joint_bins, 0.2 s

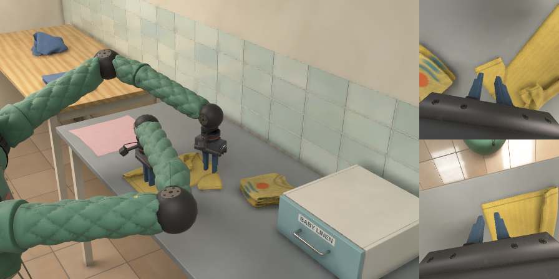R joints 99 22 -91 114 98 -89 74, 611 89 75, 0 1 -100, -30 95 1, 23. L joints 113 30 -113 92 109 -79 96, 838 97 85, 0 0 -100, -64 77 0, 26. Torso joints 463. Base. Camera 364 -1455 1020, 26 85 -45, 96 -29 1

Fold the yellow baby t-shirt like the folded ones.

127 129 127 129 127 129 128 54 125 127 131 126 127 125 107 59 128 128 128 128
